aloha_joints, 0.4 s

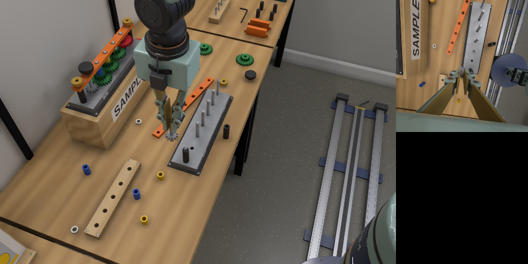R joints 10 32 122 2 25 78, 658 -100 154, 2 1 -100, -100 0 -2, 9. Torso joints 155. Camera 379 448 878, 22 -58 -78, -94 -35 0
[0.166, 0.566, 2.128, 0.035, 0.431, 1.369, 0.05, 0.155]

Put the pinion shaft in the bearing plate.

[0.225, 0.608, 2.209, 0.006, 0.324, 1.338, 0.00, 0.155]
